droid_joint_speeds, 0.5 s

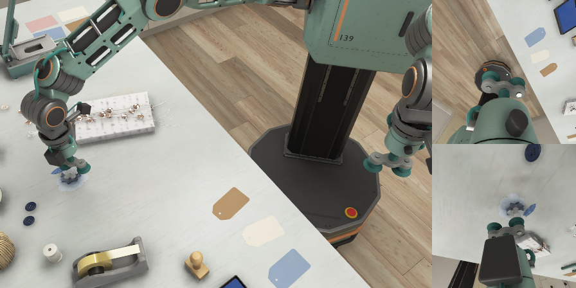R joints 115 38 -28 58 -24 -52 -21, 523 -662 800, 1 7 -100, -9 -99 -7, 40. L joints 137 -8 46 78 48 -55 -2, 553 -10 1013, 0 0 -100, 0 -100 0, 40. Torso joints 580. Camera 1004 -238 1554, -63 -11 -77, -19 98 2

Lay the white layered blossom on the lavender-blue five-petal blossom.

[0.53, -0.39, -0.26, 0.70, 0.03, 0.13, 0.04, 0.00, 0.00, -0.01, 0.00, -0.01, 0.00, 0.00, 0.00, 0.00, 0.000]
